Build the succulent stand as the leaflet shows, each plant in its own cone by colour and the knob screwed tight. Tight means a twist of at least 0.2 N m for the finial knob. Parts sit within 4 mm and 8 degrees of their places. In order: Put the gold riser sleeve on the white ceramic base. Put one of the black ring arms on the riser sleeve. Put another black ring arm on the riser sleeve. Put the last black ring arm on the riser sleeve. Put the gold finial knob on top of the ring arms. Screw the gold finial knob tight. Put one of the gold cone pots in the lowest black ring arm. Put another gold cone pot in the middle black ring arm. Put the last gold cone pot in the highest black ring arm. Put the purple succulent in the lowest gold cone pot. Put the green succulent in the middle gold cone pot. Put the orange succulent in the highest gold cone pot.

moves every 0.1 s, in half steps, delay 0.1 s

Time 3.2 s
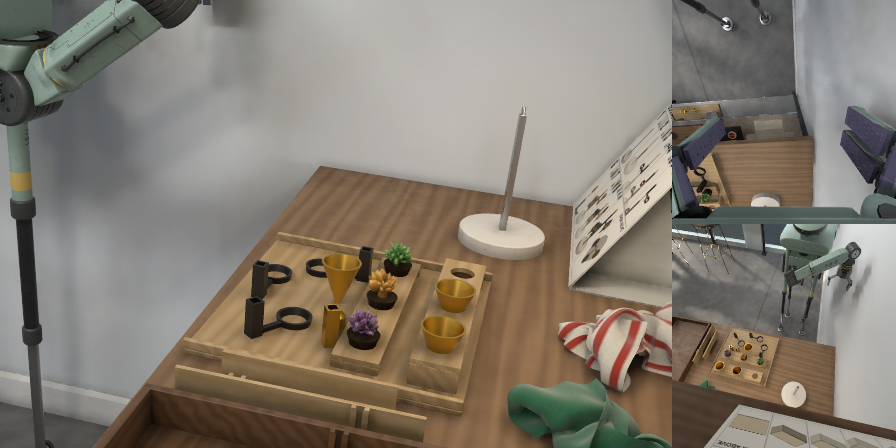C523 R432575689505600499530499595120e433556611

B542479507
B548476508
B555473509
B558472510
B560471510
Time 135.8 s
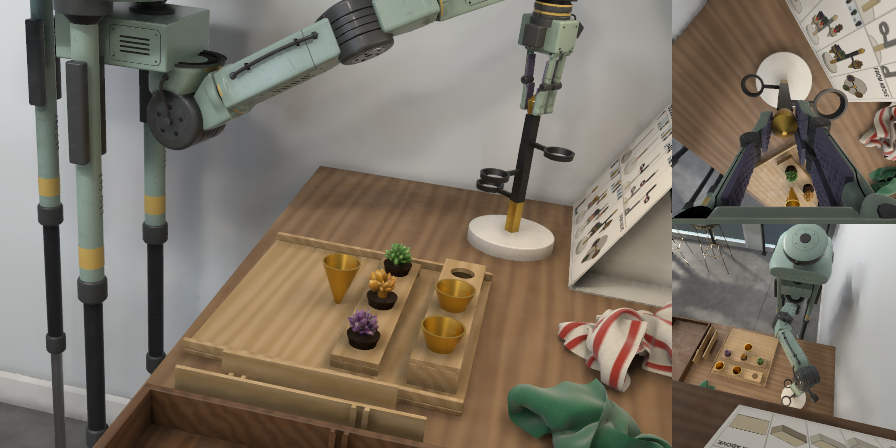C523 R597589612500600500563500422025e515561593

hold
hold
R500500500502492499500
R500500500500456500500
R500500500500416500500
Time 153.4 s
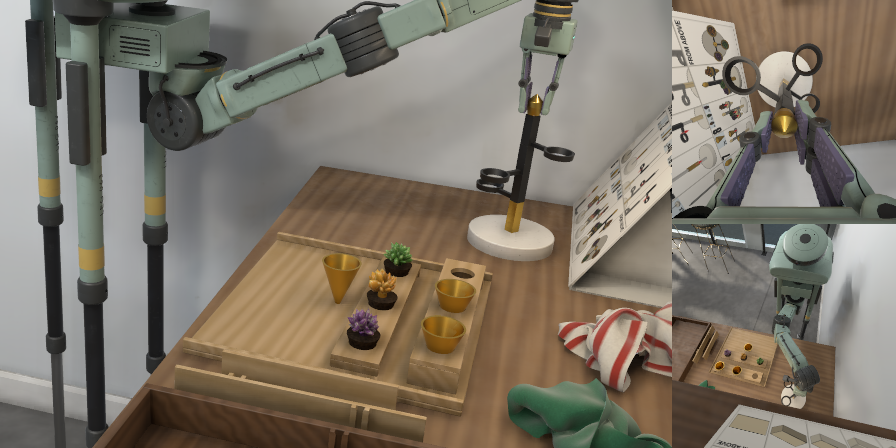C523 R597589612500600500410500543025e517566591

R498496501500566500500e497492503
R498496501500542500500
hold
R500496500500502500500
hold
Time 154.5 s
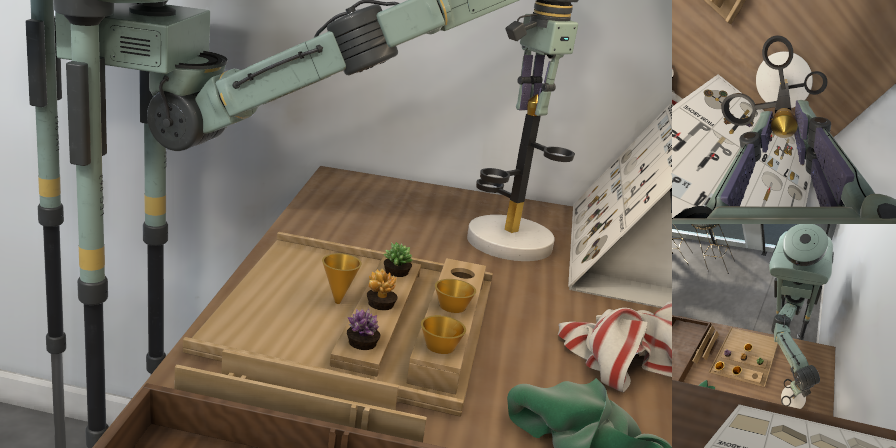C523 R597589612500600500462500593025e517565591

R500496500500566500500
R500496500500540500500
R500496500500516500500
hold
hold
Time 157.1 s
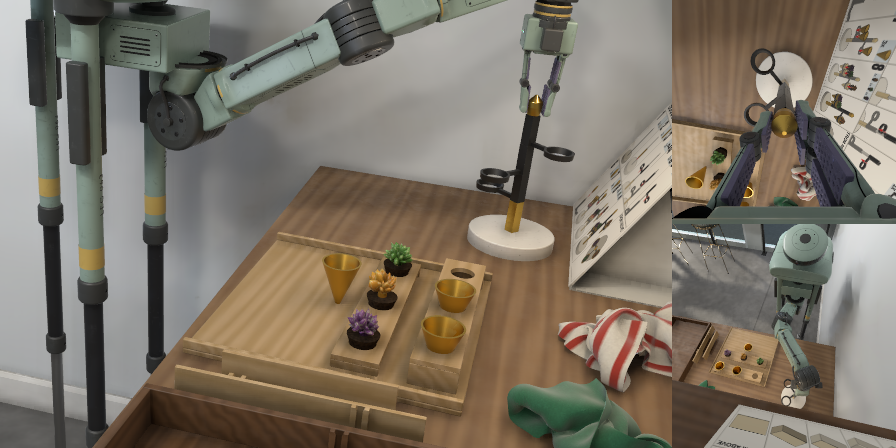C523 R597589612500600500600500492025e515561592

hold
R498496501500530500500
R499496503500558500500
R498496501500570500500
R498496501500572500500
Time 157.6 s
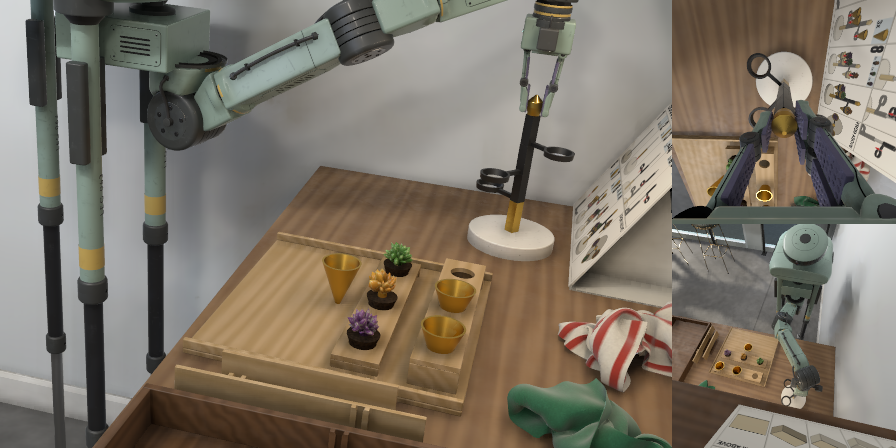C523 R597589612500600500595500470025e515561593

R498498501500572500500
R498498501500566500500
R498498501500540500500
R498498501500516500500
hold
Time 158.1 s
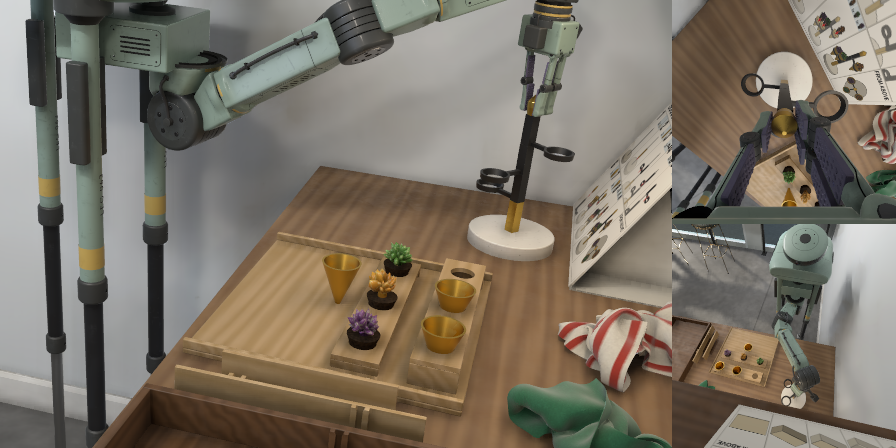C523 R597589612500600500564500423025e515561593

hold
R498498501500498500514
R498498501500498500510
R500498500
hold
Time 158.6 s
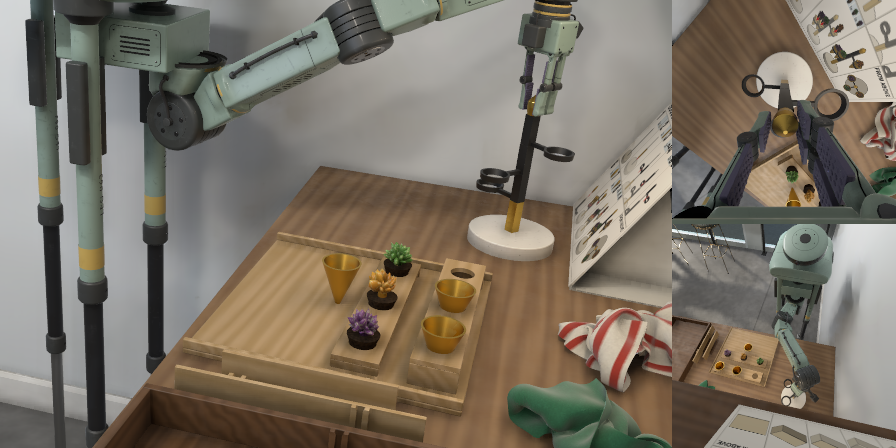C523 R596589612500600500562500422032e515561593

R502502499500492500500
R500500500500456500500
R497500499500416500500
R499500498500396500500
R500500500500392500500
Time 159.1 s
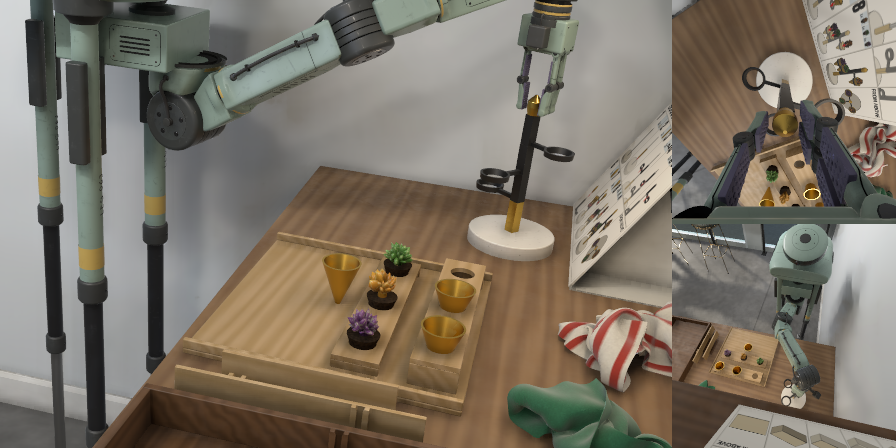C523 R596589612500600500584500445035e515562592

R500500500500392500500e502504499
R500500500500390500500
R500498500500392500500
R500500500500394500500e504504498
R500500500500394500500
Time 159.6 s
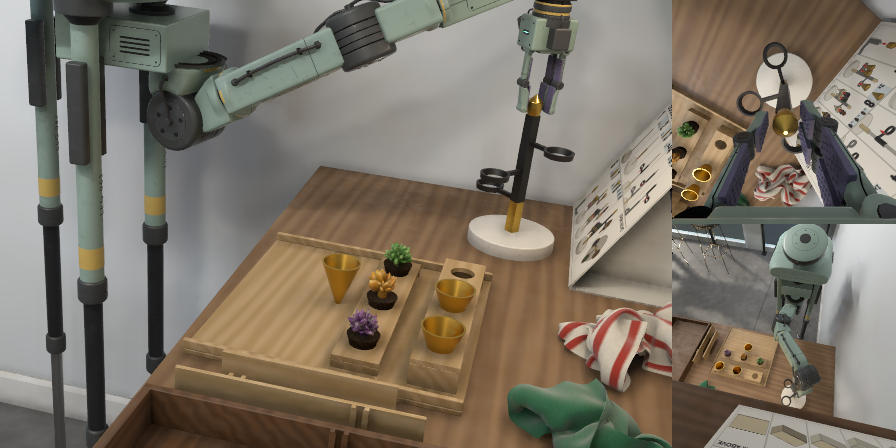C523 R596589612500600500591500541035e516564591

R500498500500392500500
R502500499500392500500e503504501
R502500499500390500500
R500498500500392500500
R500500500500390500500
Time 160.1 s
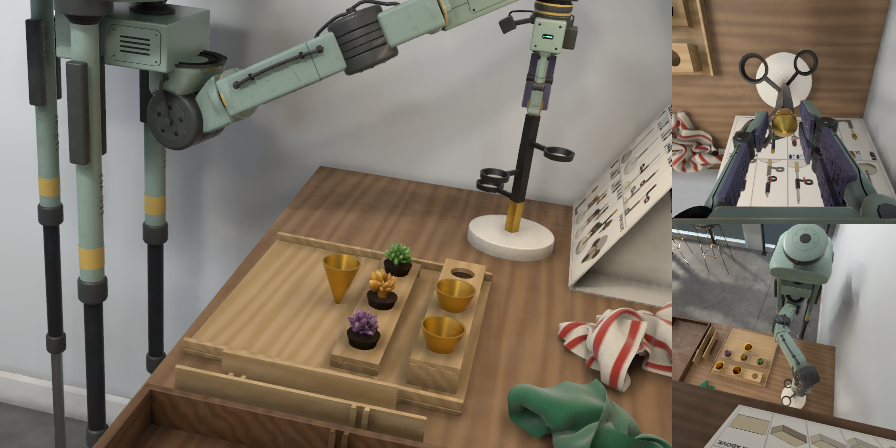C523 R596588612500600500515500599035e517565591

R500500500499394498500e499502498
R500500500500394500500
R500500500500394500500
R501502502500392500500e502502499
R502500499499392498500
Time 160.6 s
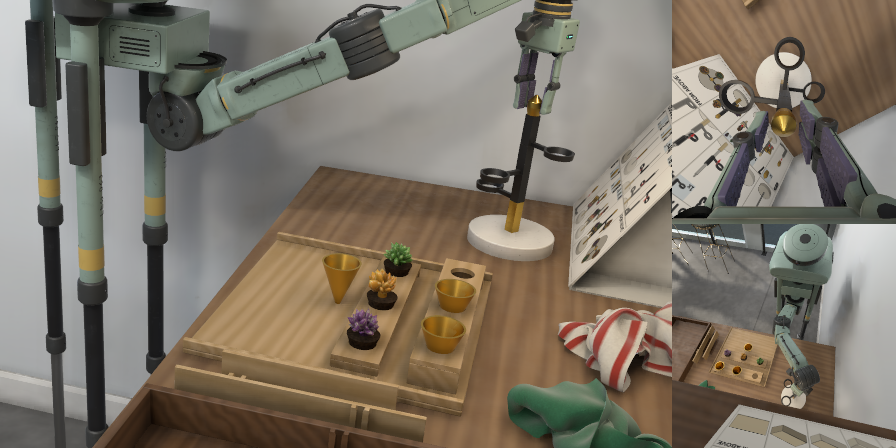C523 R596588612500600501425500566035e518567592

R500498500499394498500
R501500502500392500500e503502501
R501500502498390501500
R500498500500392500500e499496503
R500500500500394500500
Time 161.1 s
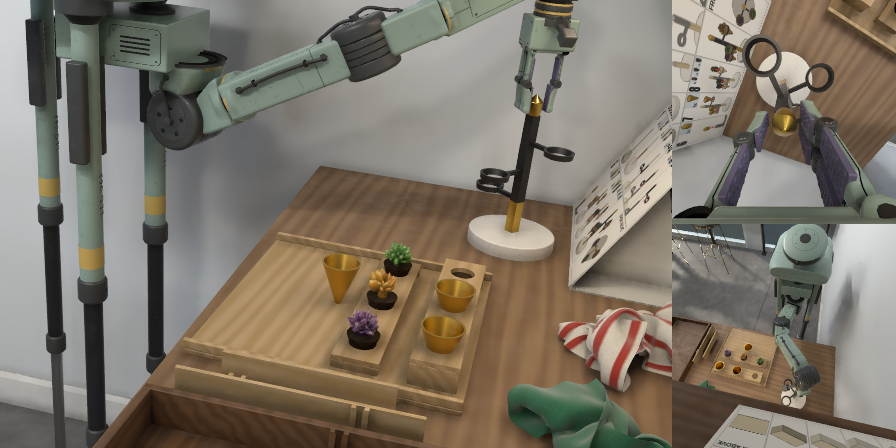C523 R597588612500600500404500472035e518568591

R500500500500392500500e497498499
R500500500500390500500
R500498500500392500500
R500500500500398500500e499500498
R500502500500436500500
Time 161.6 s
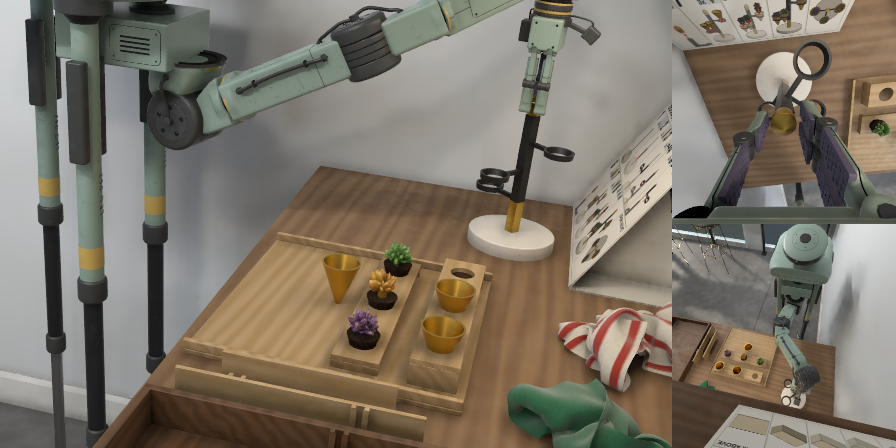C523 R597588612500600500472500404035e519568592

hold
hold
hold
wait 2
R500502500
hold
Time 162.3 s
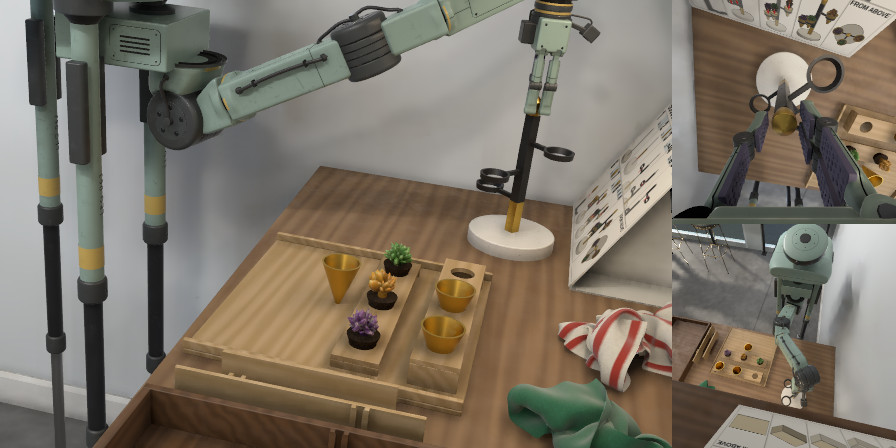C523 R597588612500600500499500400035e518568591

hold
hold
R500500500500500500484
hold
hold
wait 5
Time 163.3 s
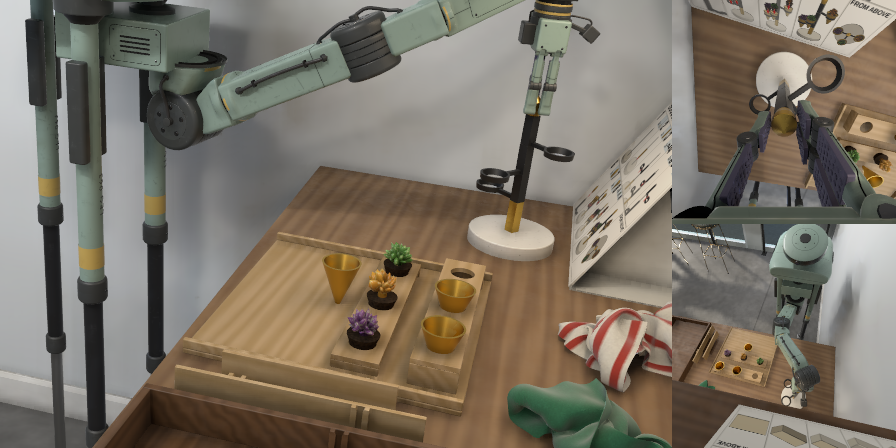C523 R597589612500600500499500400026e518568591

hold
hold
R500500500500516500500
R500500500500544500500
R500500500500564500500
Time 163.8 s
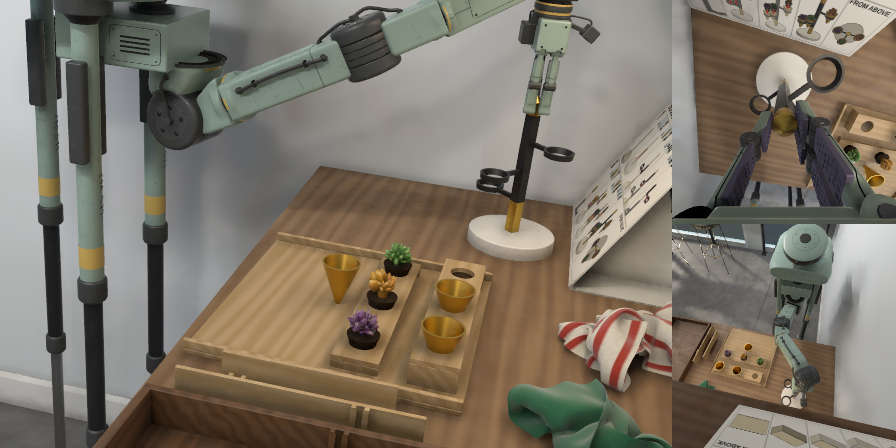C523 R597589612500600500495500400025e518568591

R500500500500570500500e496494502
R500498500500572500500
R500498500500572500500
R500498500500556500500
R500498500500528500500
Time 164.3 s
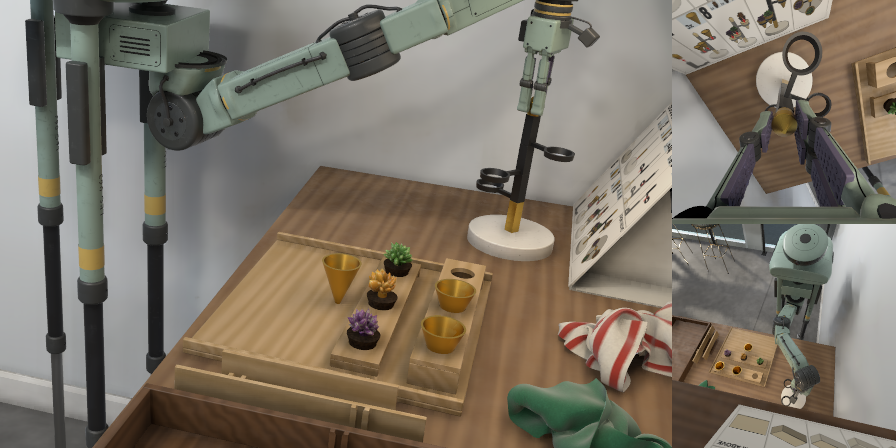C523 R597589612500600500437500422025e518567591

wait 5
R500496500
hold
hold
R500496500500530500500
R500496500500560500500e496490502
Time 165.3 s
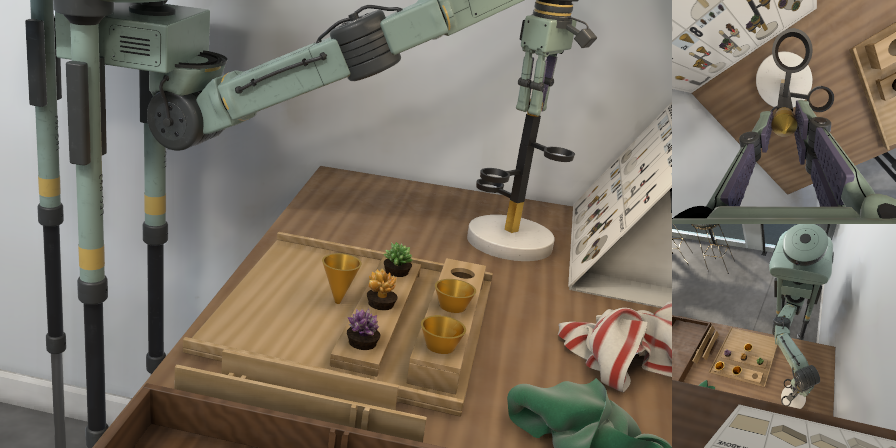C523 R597589612500600500428500431025e518567592

R500496500500572500500
R500496500500572500500
R500496500500574500500
R500496500500568500500
R500496500500542500500
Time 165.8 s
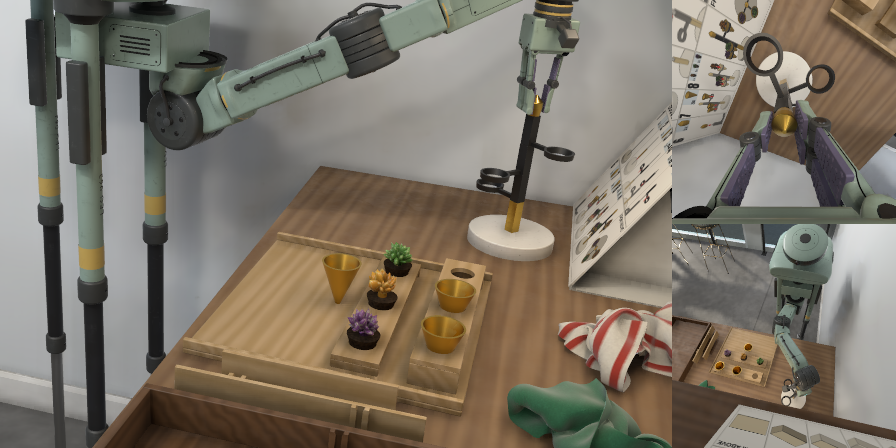C523 R597589612500600500401500485025e518566591

hold
hold
hold
R500496500500530500500e496490506
R500496500500560500500
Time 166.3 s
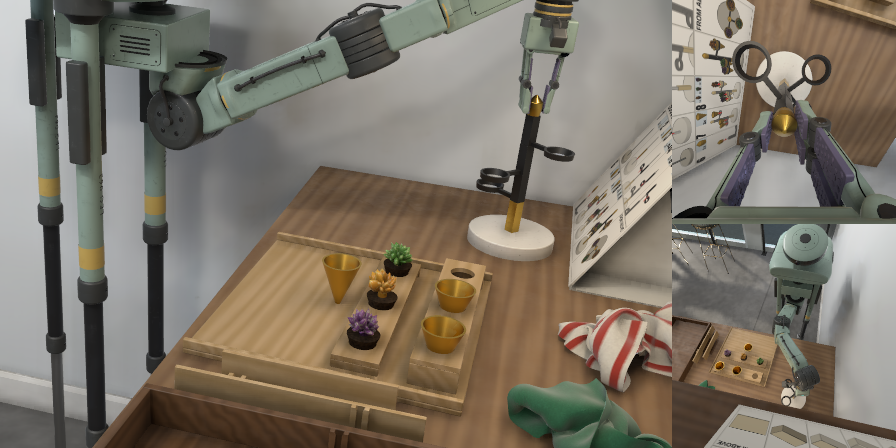C523 R597589612500600500400500503025e518566591

R500496500500570500500
R500496500500570500500
R500496500500572500500
R500498500500568500500e498492505
R500498500500544500500
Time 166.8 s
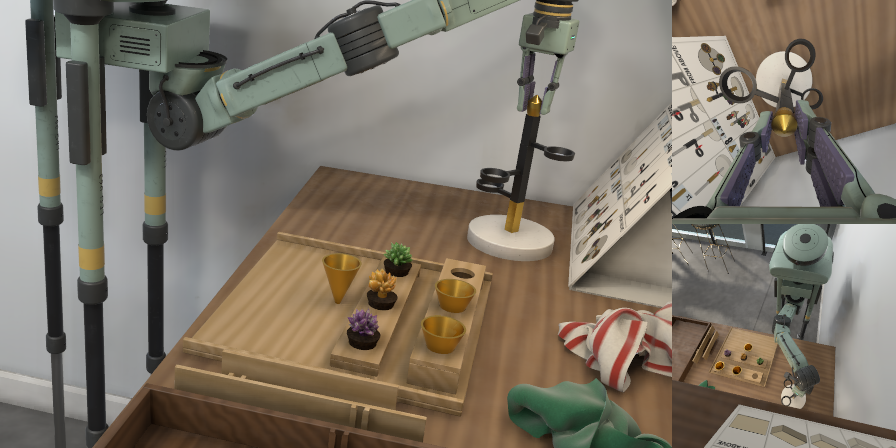C523 R597589612500600500420500560025e517565591

hold
hold
hold
R500496500500530500500
R500496500500560500500
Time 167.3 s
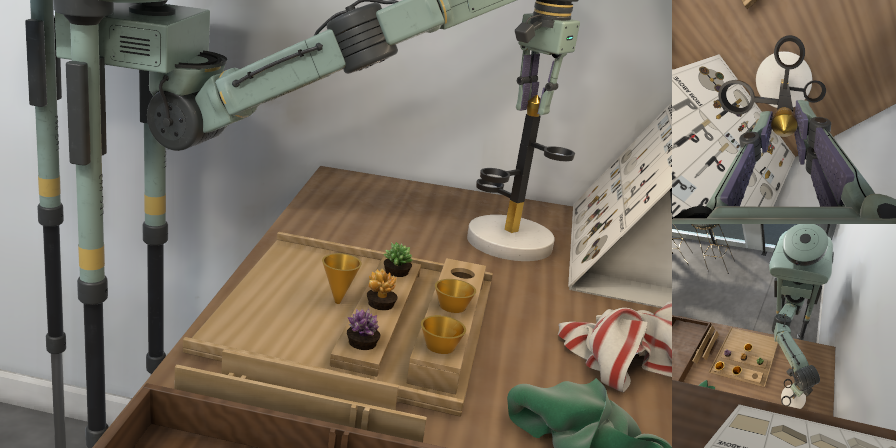C523 R597589612500600500433500574025e517564592

R498496501500570500500
R498496501500572500500
R498496501500572500500e495490504
R498496501500566500500
R498496501500542500500
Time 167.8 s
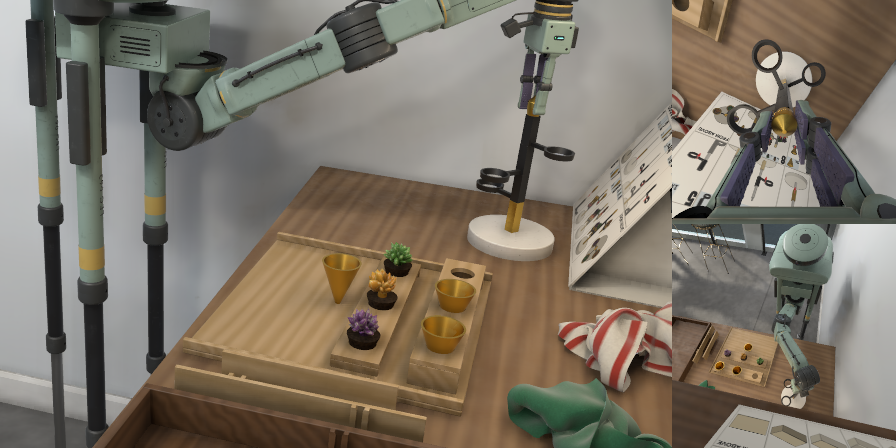C523 R597589612500600500488500599025e516564592

hold
R500496500500504500500
hold
hold
R500496500500530500500
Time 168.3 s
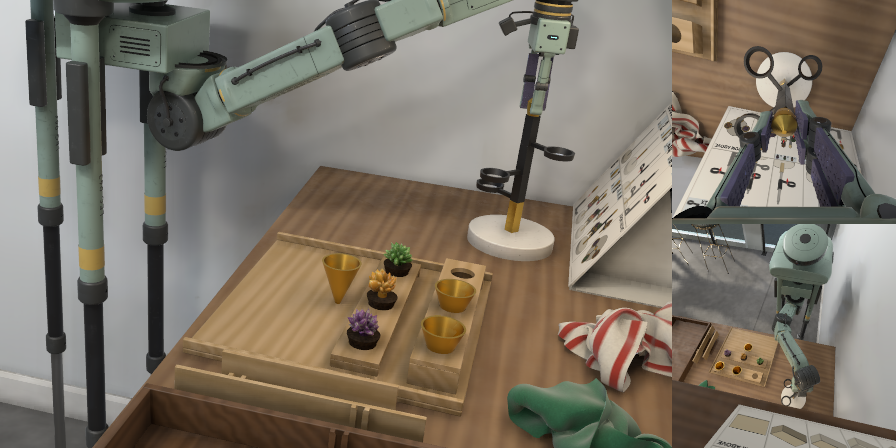C523 R597589612500600500506500600025e516563592

R500496500500560500500
R498496501500572500500
R498496501500572500500e494490502
R500496500500572500500
R500496500500570500500
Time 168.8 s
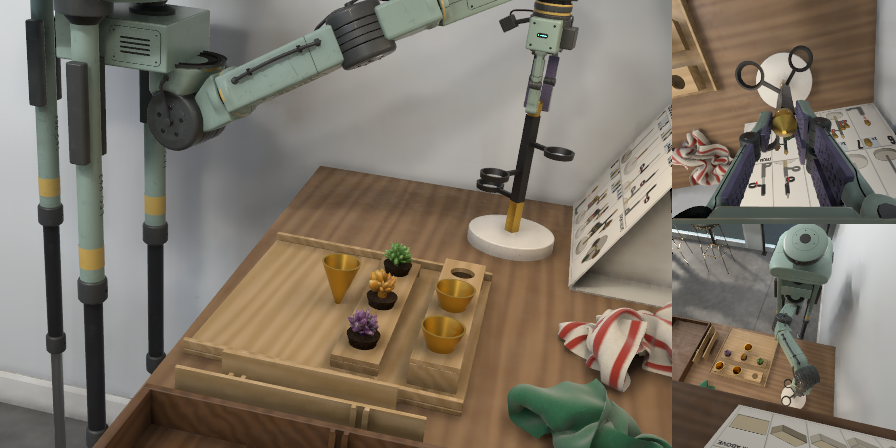C523 R596589612500600500550500586026e516563592

R500498500500544500504
R500498500500518500500
hold
hold
hold
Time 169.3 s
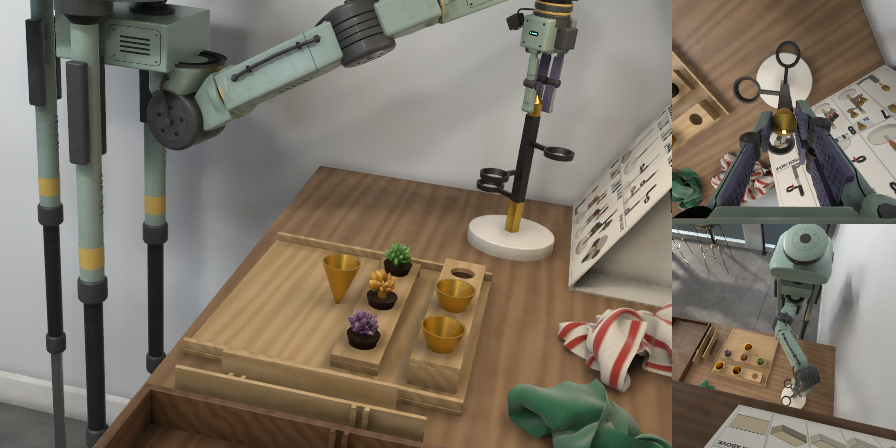C523 R597588612500600500576500565025e516562593

hold
R500498500499530498500
R497498499499560498500
R497498499500572500500
R497498499501574502500
R497498499500574500500
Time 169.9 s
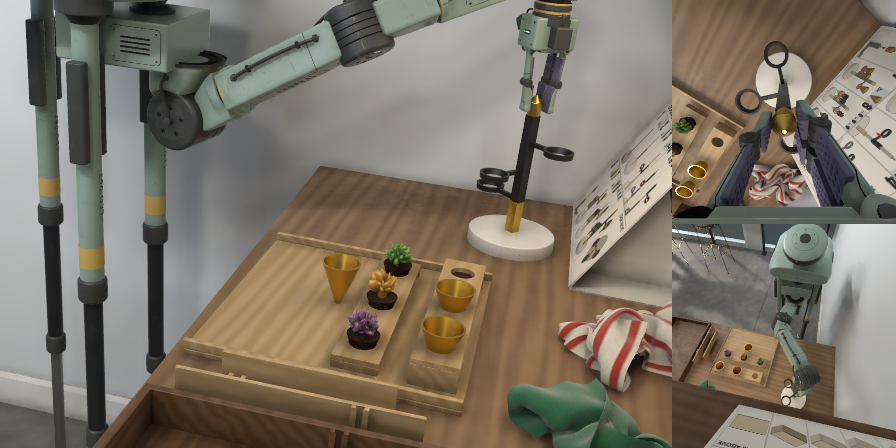C523 R597588612500600500596500529026e515562592

R498498501500568500500
R498498501500542500500
R498498501500516500500
hold
hold
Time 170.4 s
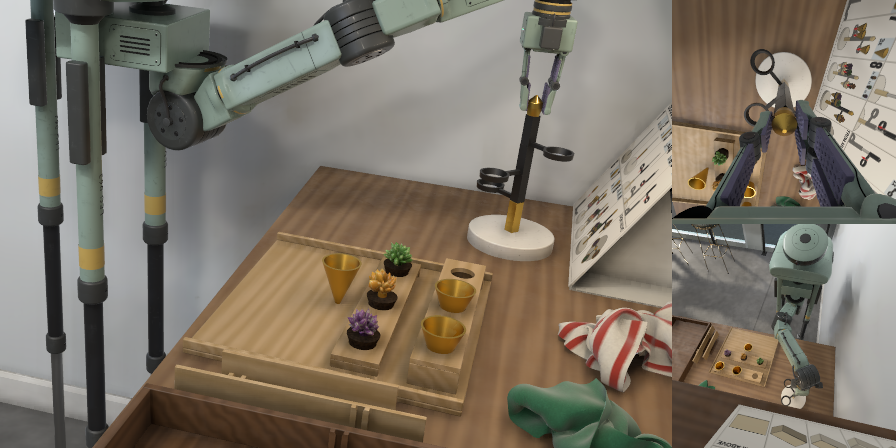C523 R596588612501600500600499491025e515562592

R498500501501530502500
R498500501501560502500
R498500501500572500500
R498500501500574500500
R498500501500574500500
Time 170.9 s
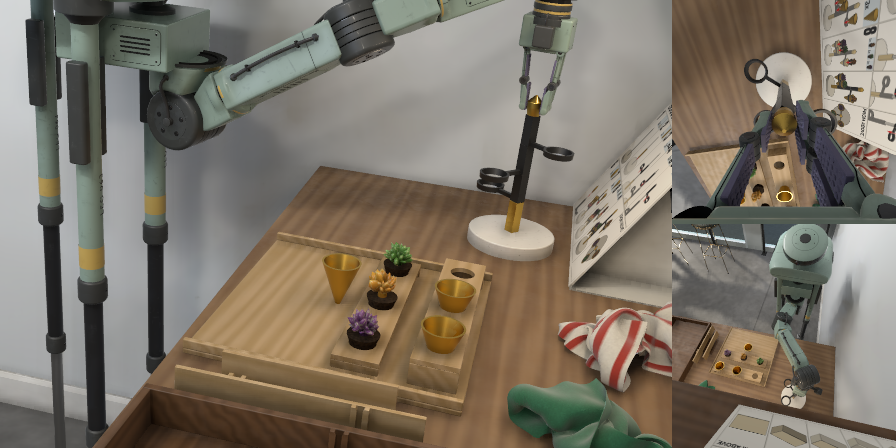C523 R597588612501600500588499453026e515562592

R498500501501570502500
R498500501501544502500
hold
R498500501500504500500
hold
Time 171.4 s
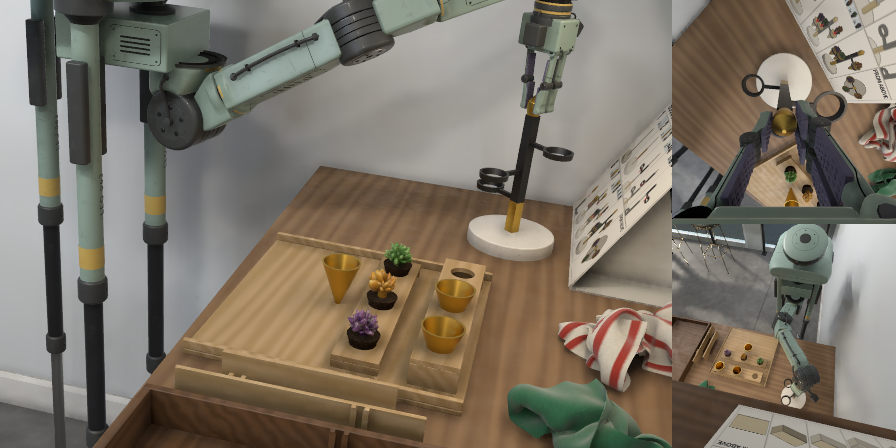C523 R597588612500600500563500422025e515561592

hold
R498500501499500503515
R498500501499500503510
R498500501500500500500
hold
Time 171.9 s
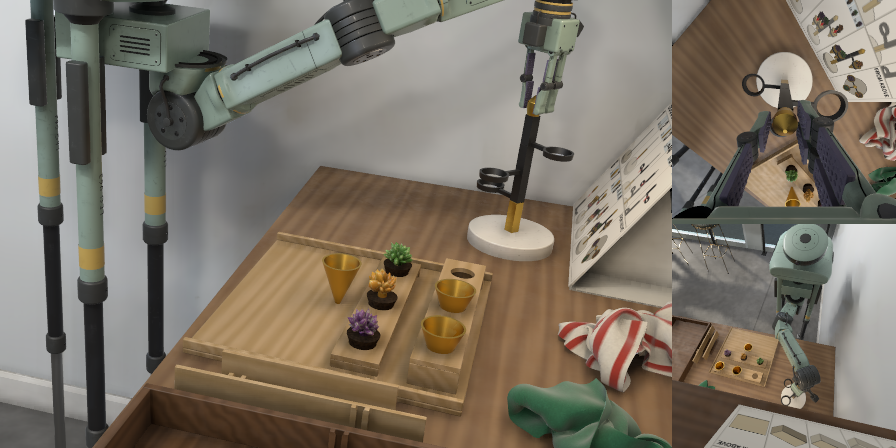C523 R596588612500600500563500422033e515562593

R499500498500492500500
R500502500500456500500
R500502500500416500500
R500502500500396500500e502504499
R500502500500394500500
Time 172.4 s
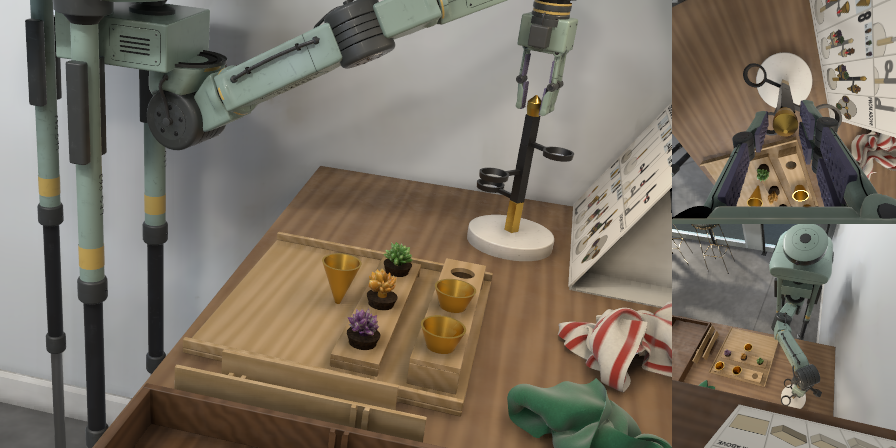C523 R596588612500600500589500454035e515562592

R500500500500392500500
R501500497500392500500
R501502497500392500500e502504499
R500502500500392500500
R500500500498394501500
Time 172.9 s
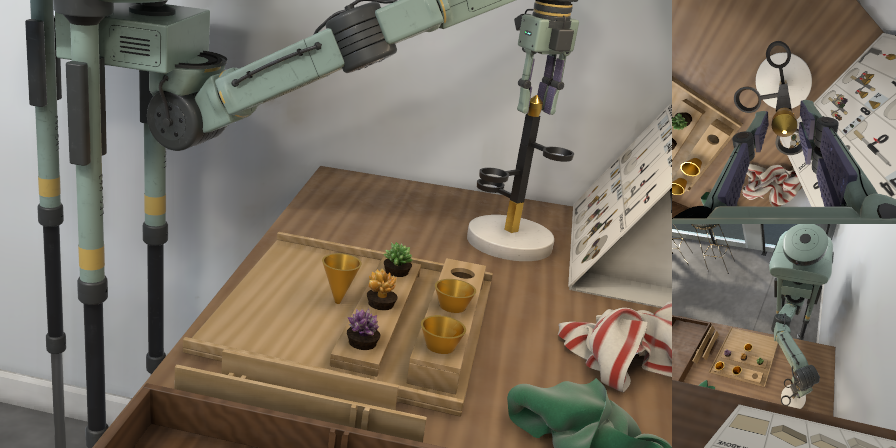C523 R596589612500600500587500549035e516564591

R500500500500398500500
R500502500500438500500e499500498
R500500500500478500500
hold
R500500500500500500500
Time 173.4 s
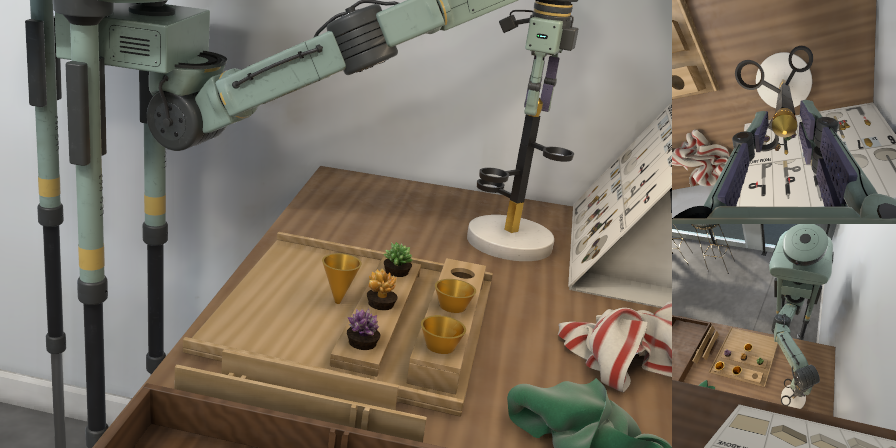C523 R596589612500600500545500589035e517565591

R500502500
R500502500
hold
R502502499
R502502499500500500474
hold
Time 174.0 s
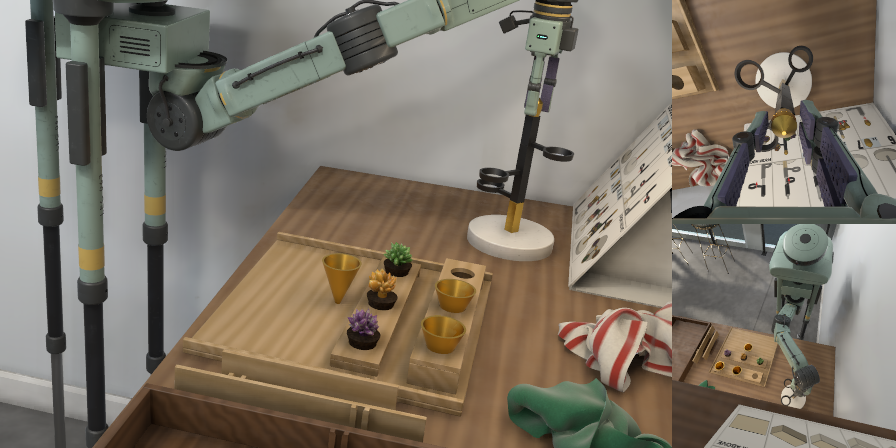C523 R597589612500600500545500589035e517565591

hold
hold
hold
hold
hold
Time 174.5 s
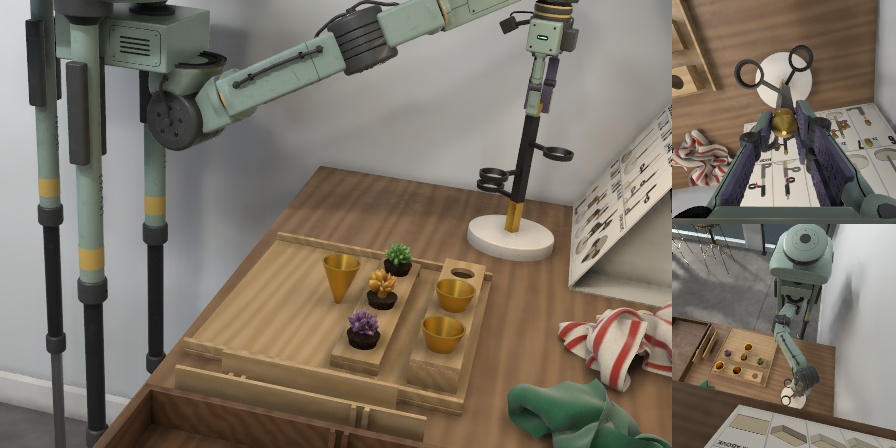C523 R597589612500600500545500589025e517565591

hold
hold
hold
hold
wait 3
R500500500500514500500
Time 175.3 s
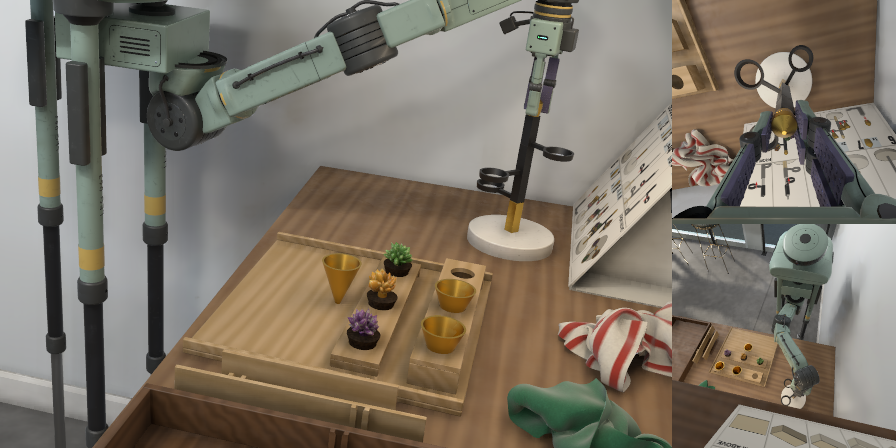C523 R597589612500600500545500589025e517565591

R500500500500528500500
R501500502500536500500
R503500501500536500500
R502500499500536500500
R500500500499538498500
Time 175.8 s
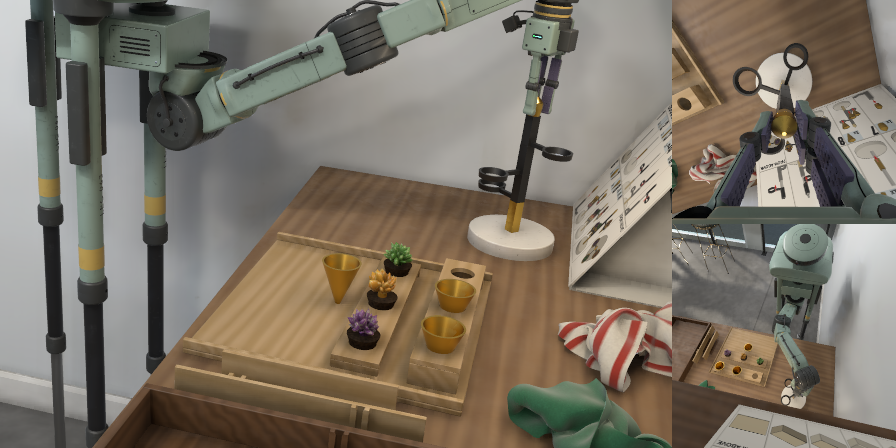C523 R597589612500600500565500576025e517565592

R500500500499538498500
R500500500500534500500
R499500498501522502500
Re499494503
hold
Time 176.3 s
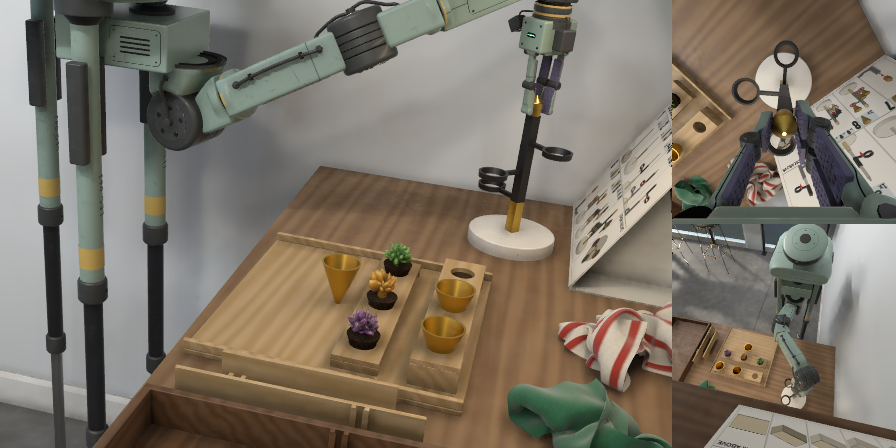C523 R597589612500600501582500558025e517565591

hold
R500500500498516501500
R500500500498530501500
R499500498500536500500
R501500497500536500500
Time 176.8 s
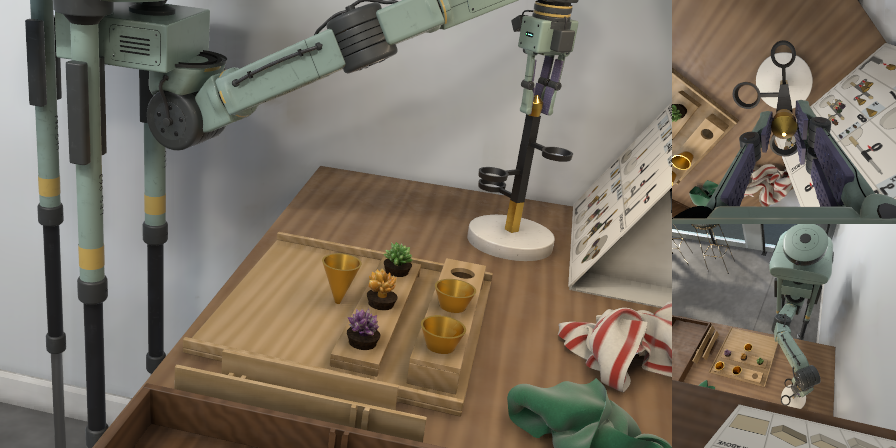C523 R597589612500600500588500547025e517564592

R499500498500536500500
R499500498500536500500
R498500501500536500500
R498500501500534500500e496492500
R498500501500522500500
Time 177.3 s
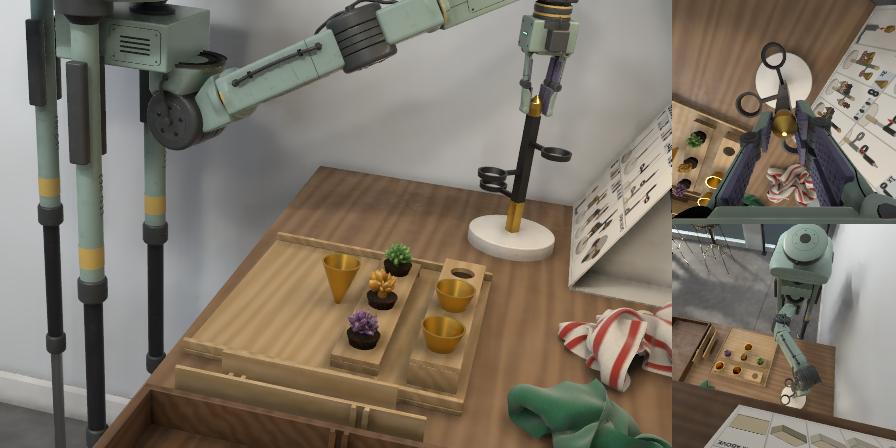C523 R597589612500600500599500517025e516564591

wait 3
R500498500
R500496500
R500494500500504500500
R498494501500514500500
R498494501500526500500
